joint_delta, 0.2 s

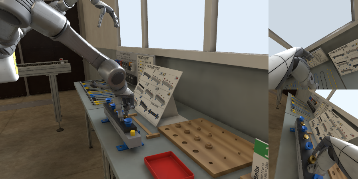R joints 53 104 -85 114 120 -20 -41, 475 -525 96, 1 -1 -100, 79 62 0, 21, tips 14 25 134, 16 77 135, 7 47 80, -11 43 71. L joints 111 37 -67 70 -102 89 -124, 674 -30 506, 0 0 -100, -100 0 0, 104, tips 9 10 133, 25 -112 135, 6 -113 135, -11 -113 131. Torso joints 758. Camera 85 -1242 415, 51 82 -24, 84 -54 -5

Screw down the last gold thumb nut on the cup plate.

R500500500500499500501495t501505500i500497500m500500500r500500500
